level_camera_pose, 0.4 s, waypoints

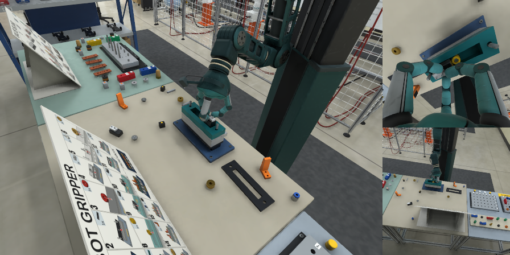R 69 438 524, -9 100 -5, 42 8 91, 10, tips 0 -17 137, 6 3 131, -15 8 136. Base. Camera 551, 2 68 73, 100 -4 0
R517610381491600495542508591010t500500500i500500500m500500500 B500500500

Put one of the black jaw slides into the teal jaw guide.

R518611381491599495541509591000t500507495m509492492
